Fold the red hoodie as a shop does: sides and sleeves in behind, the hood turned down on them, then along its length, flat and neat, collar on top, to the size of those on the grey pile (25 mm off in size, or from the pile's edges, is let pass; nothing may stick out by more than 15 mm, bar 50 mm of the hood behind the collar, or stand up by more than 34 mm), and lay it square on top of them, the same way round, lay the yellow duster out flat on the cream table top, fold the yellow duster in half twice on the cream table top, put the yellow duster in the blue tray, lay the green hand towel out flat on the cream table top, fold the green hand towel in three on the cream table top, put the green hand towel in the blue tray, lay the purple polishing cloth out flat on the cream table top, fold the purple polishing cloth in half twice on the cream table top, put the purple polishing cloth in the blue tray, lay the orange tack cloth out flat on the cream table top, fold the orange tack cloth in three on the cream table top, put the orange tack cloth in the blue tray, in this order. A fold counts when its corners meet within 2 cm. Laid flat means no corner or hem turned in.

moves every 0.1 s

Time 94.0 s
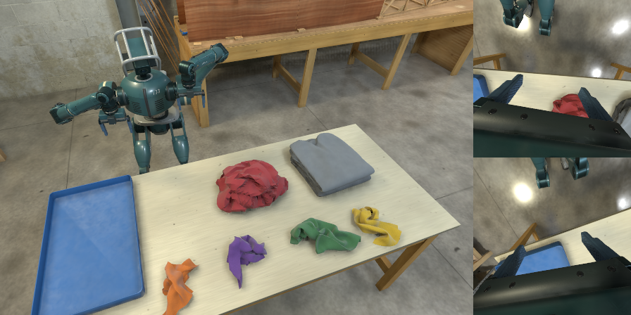C544 R356728525500600500598500519110e289706535 L444712558500600500598500519110e478669624

hold
B500501500
B501504501
B503507502
B505511503
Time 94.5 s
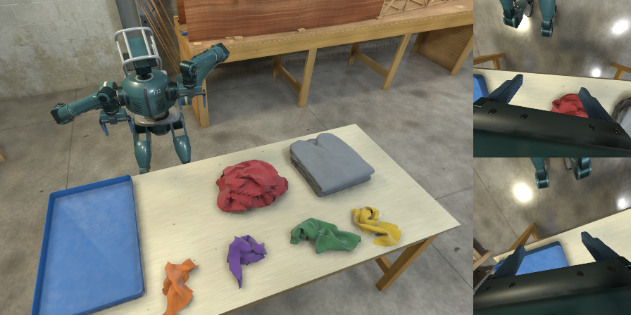C544 R357728525500600500598500519110e291706535 L446712558500600500598500519110e480669624

B506514503
B507517504
B508521505
B509524506
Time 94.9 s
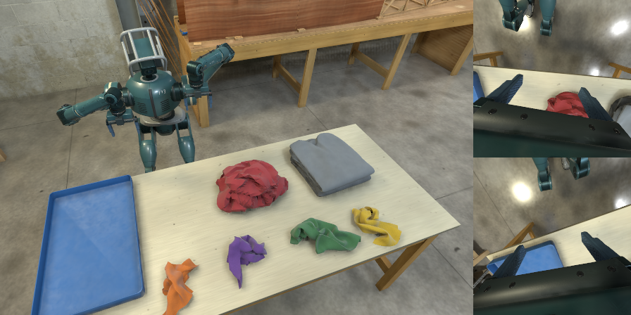C544 R367728523500600500598500520110e300706532 L454712557500600500598500521110e488669624

B510526507
B512529507
B513531507
B513532508
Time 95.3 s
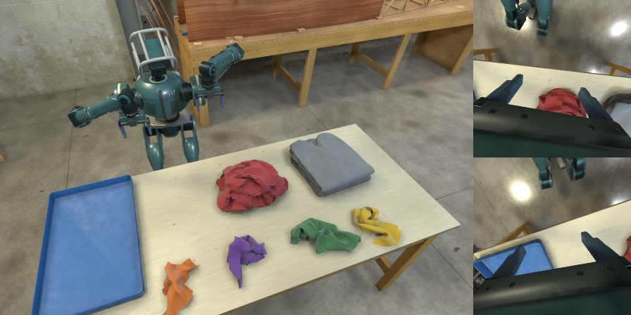C544 R382728521500600500597500522110e316706528 L470712557500600500597500523110e501669624

B513535509
B514536509
B515537509
B515538509
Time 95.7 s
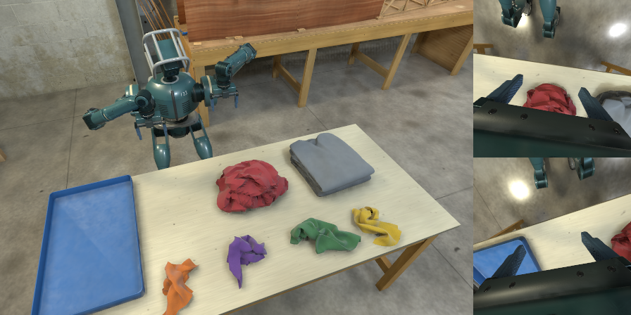C544 R402728518500600500597500525110e335706524 L488712556500600500597500525110e518669624

B515538509
B515538509
B514537509
B514537509
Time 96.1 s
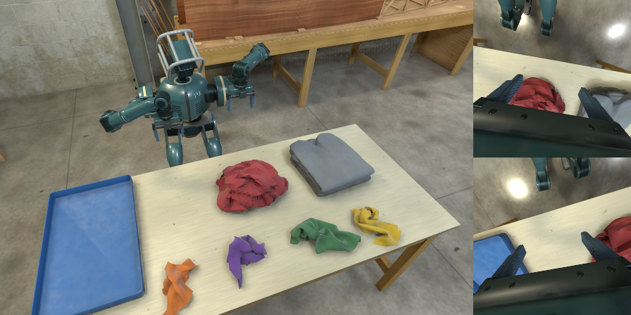C544 R423728516500600500596500528110e356706520 L508712557500600500596500528110e536669625

B514536509
B514535509
B513533508
B513532508
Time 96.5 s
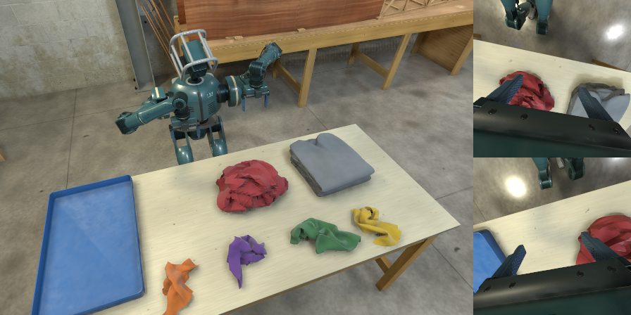C544 R443728515500600500595500530110e376706516 L527712557500600500595500531110e553669627

B512530507
B510527507
B509524506
B508521505
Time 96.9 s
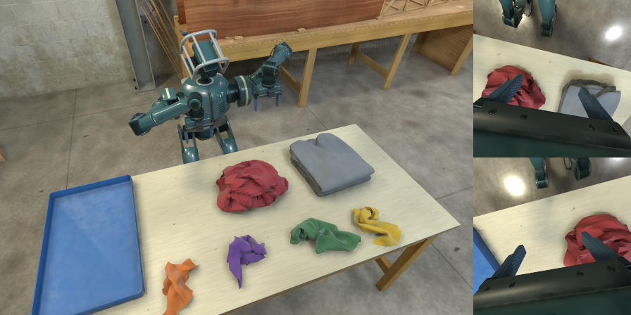C544 R458728514500600500595500532110e391706514 L541712559500600500594500533110e565669629

B508518504
B506514504
B504511503
B503508502
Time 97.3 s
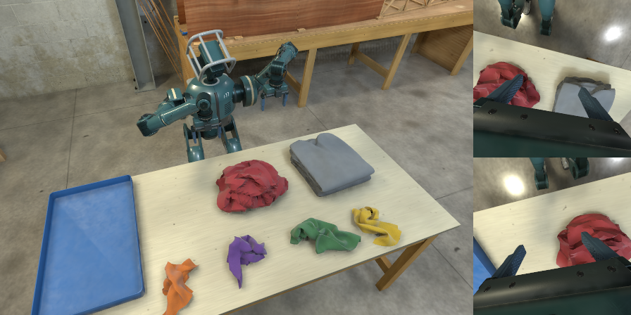C544 R467728513500600500594500534110e399706513 L549712559500600500594500534110e573669629

B502505501
hold
hold
R503515490500500500460e496497502
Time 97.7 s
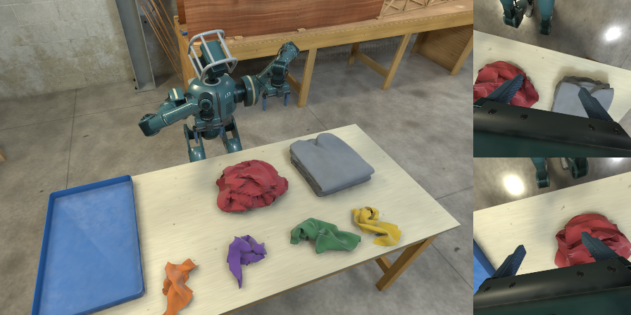C544 R468728513500600500594500534110e401706513 L550712559500600500594500534110e574669630

R507531480500500500460e493495503
R508536476500500500460e495495502
R507536476500500500460
R508536475500500500460
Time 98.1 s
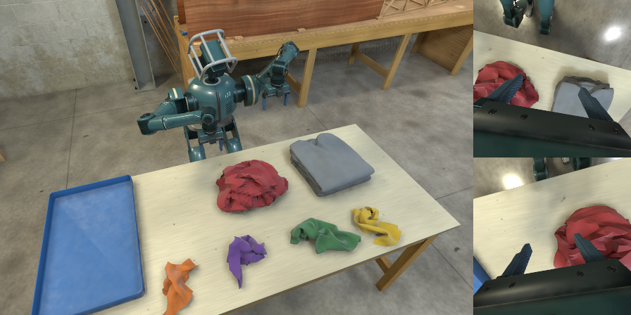C544 R471742504499600500594501534080e400706513 L550712559500600500594500534110e574669630

R509537475500500499466e507515495
R509536475
R509534476
R509534477499499500500
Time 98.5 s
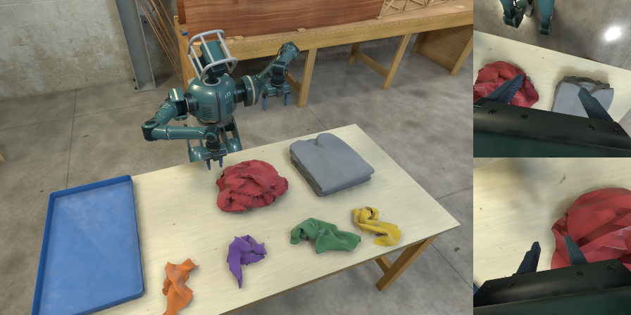C544 R475757494500600501594500534048e403713511 L550712559500600500594500534110e574669630

R508532478
R505519486
R501506496
R500500500
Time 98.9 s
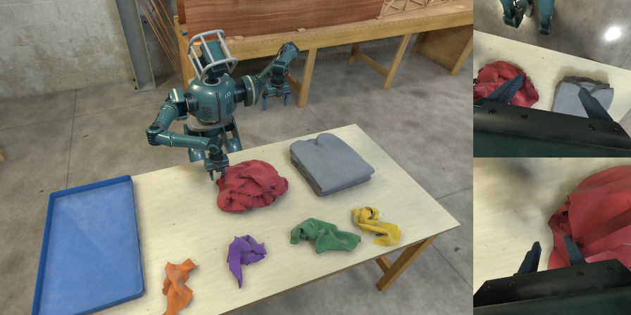C544 R478767487500600500594500534046e407718510 L551712559500600500594500534110e574669630

hold
hold
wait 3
R500501500
R501504500
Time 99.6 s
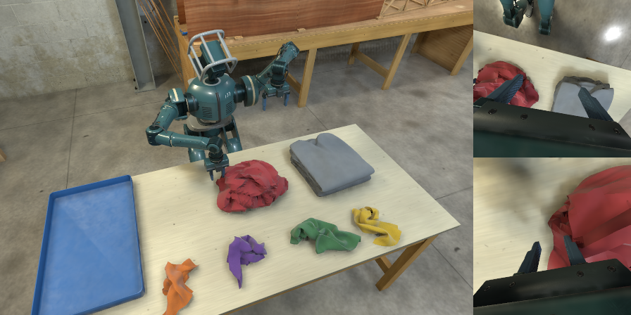C544 R478767487500600500594500534046e407718510 L550712559500600500594500534110e574669630

R501506500
R502505499
R502505499
R501506500
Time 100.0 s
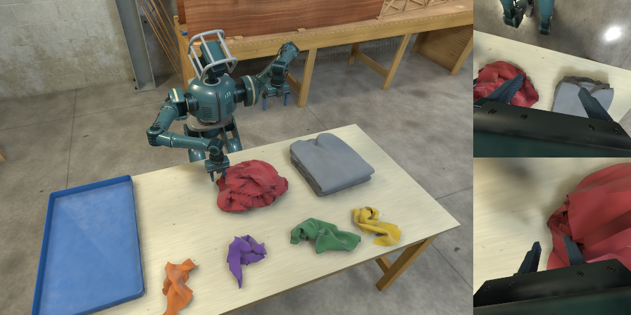C544 R479770486500600500594500534046e407719510 L551712559500600500594500534110e574669630

R501506500
R501506499
R502506499
R502505500
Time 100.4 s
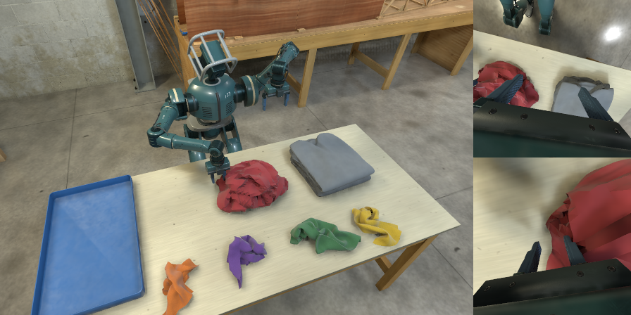C544 R479773486500600500594500534046e408720509 L550712559500600500594500534110e574669630

R501505500
R501505499
R501506499
R501506500
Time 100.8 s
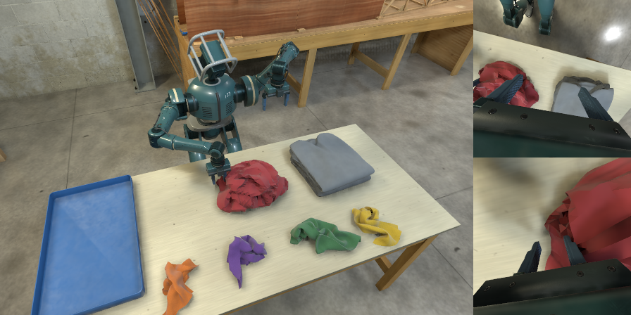C544 R480775486500600500594500534046e408721509 L550712559500600500594500534110e574669630

R501506500
R502505499
R502505499
R501505500
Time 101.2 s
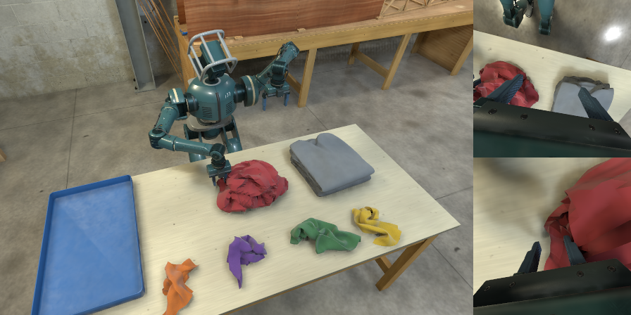C544 R480777486500600500594500534046e409722509 L551712559500600500594500534110e574669630

R500506500
R500506500
R500506500
R500506500
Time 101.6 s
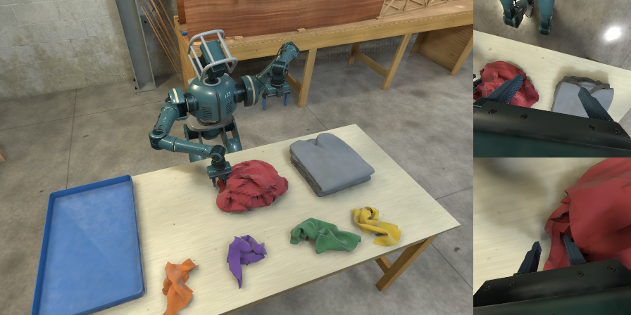C544 R480780486500600500594500534046e409723509 L550712559500600500594500534110e574669630

R500506500
R500506500
R500506500
R500506500
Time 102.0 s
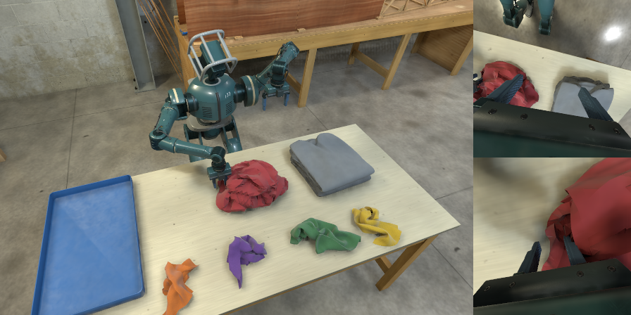C544 R481782486500600500594500534046e409725509 L550712559500600500594500534110e574669630

R500507500
R500508500
R500500500500500500500
hold
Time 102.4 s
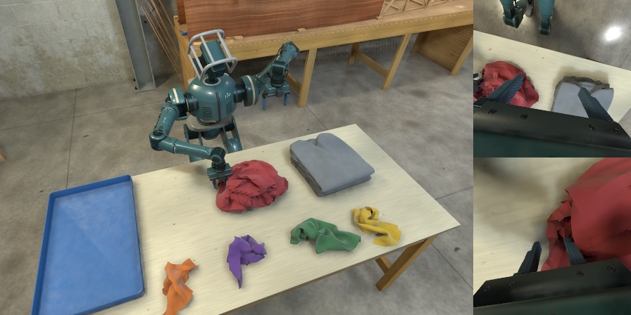C544 R481782486501600500594499534045e409725509 L550712559500600500594500534110e574669630

R500501500500500501500
hold
hold
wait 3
R500502500500500501489
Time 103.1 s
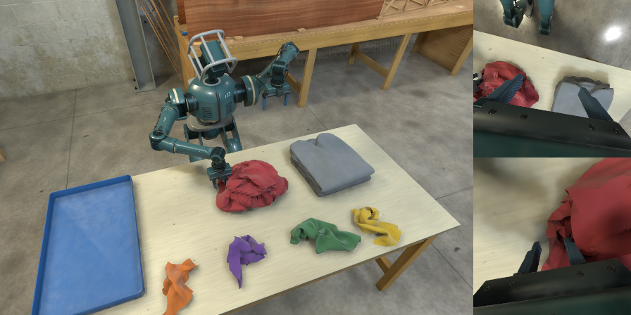C544 R481782486500600500594500534045e409725509 L550712559500600500594500534110e574669630

hold
hold
hold
R500502500500500501488
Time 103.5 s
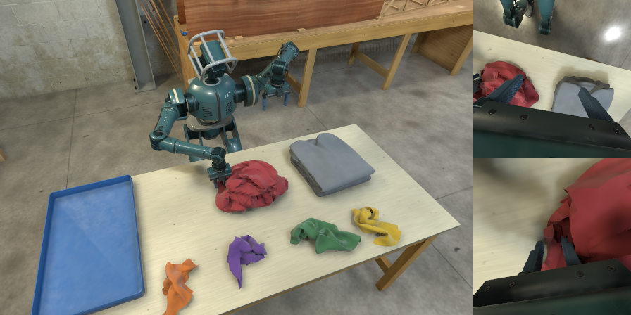C544 R481782486500600500594500534035e409725509 L551712559500600500594500534110e574669630

hold
hold
R499501500500500500500
R499502500500500500490
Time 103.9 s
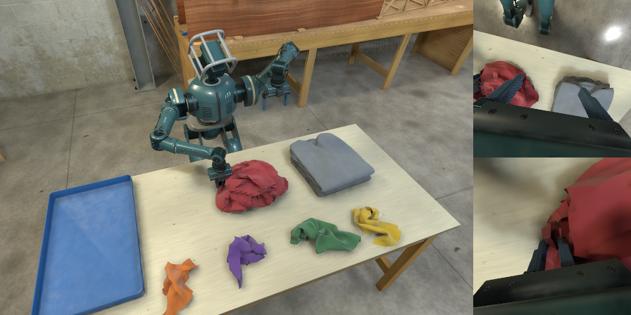C544 R481783486499600500594500534023e410725509 L551712559500600500594500534110e574669630

hold
R500502500500500500496
hold
R499502500500500500495
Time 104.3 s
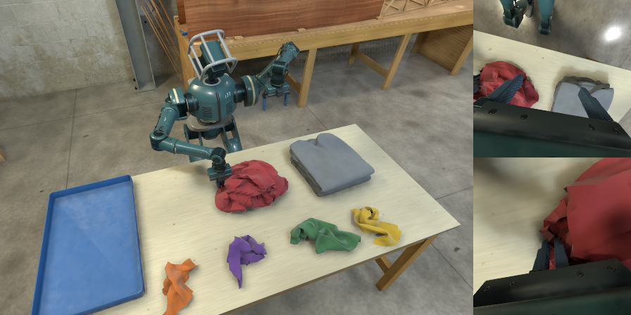C544 R481783486500600500594500534011e409725509 L550712559500600500594500534110e574669630

R499503500500500501495
hold
hold
R500503500500500500500
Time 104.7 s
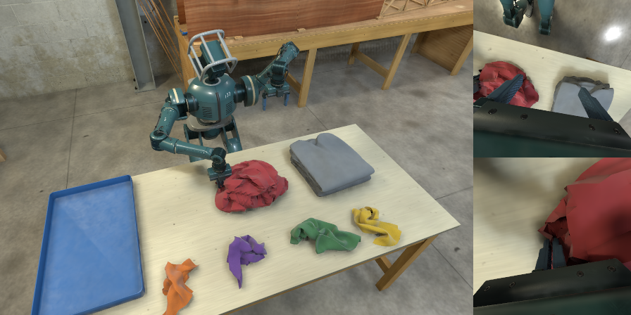C544 R481783486500600500594500534005e410725509 L550712559500600500594500534110e574669630

R500503500500500500490
hold
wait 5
R499502500
R499499500e500497500 L500497500e500496500
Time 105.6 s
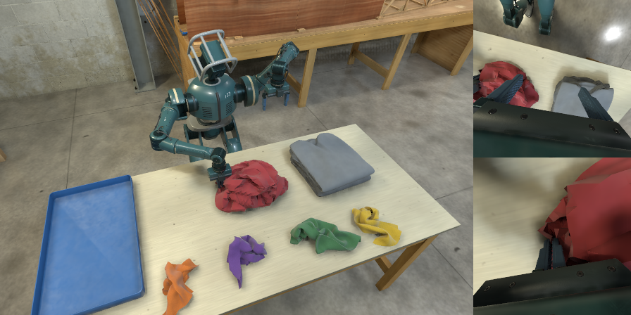C544 R481783486500600500594500534004e409725509 L551712559500600500594500534110e574669630

R500494500e500492500 L500491500e500491500
R500488500e501487500 L500487500e500487500
R500483500e500483500 L500483500e500483500
R500478500e500480500 L500479500e499480500
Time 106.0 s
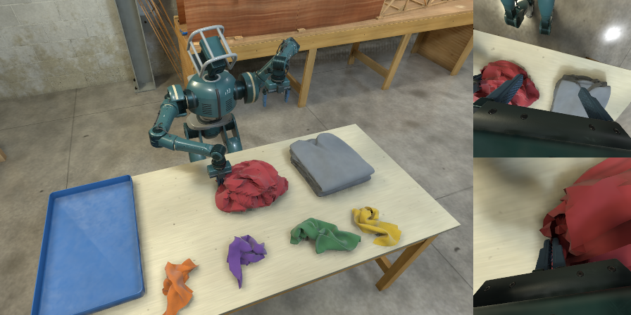C544 R481777486499600500594500534004e409720509 L551705559500600500594500534110e574664630

R500475500e500478500 L500475500e498479500
R500477500e500479500 L500477500e499480499
R500480500e500481500 L500481500e500481500
R500481499e500481500 L500482500e500481500
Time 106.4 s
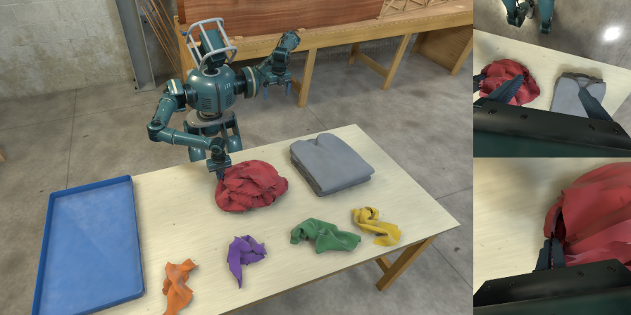C544 R481767486500600500594500534004e409711509 L551695559500600500594500534110e573655630

R500481499e500480500 L500481500e500481500
R500481500e500481500 L500481500e500481500
R500482500e500481500 L500482500e501481500
R500481500e500481500 L500481500e500480500
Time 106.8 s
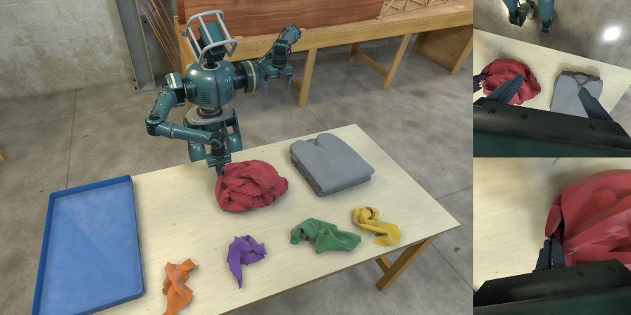C544 R481758486500600500594500534004e409702509 L550687559500600500594500534110e573646630

R500479500e500480500 L500479499e500480500
R500479500e500480500 L500480500e500480500
R500481500e500480500 L500482500e501480500
R500481500e500480500 L500481500e501480500
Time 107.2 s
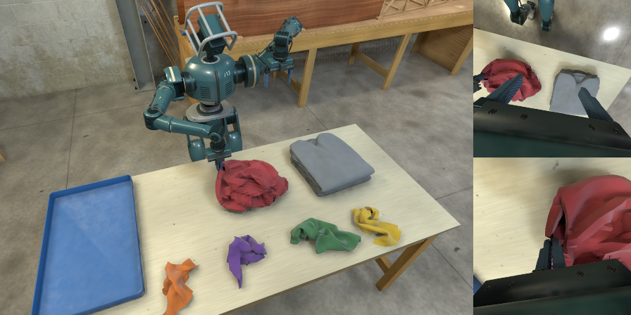C544 R481749486500600500594500534004e409693509 L551678559500600500594500534110e573637630

R500479500e500479500 L500479500e500479500
R500479500e500479500 L500479500e500479500
R500479500e500479500 L500480500e500479500
R500479500e500479500 L500479500e500479500
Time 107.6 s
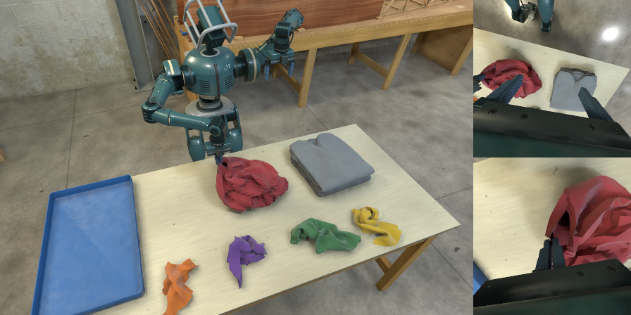C544 R481740486500600500594500534004e409684509 L551669559500600500594500534110e573628630

R500479500e500479500 L500478500e500479500
R500479500e500479500 L500479500e500479500
R500478500e500478500 L500479500e500479500
R500479500e500478500 L500479500e500479500
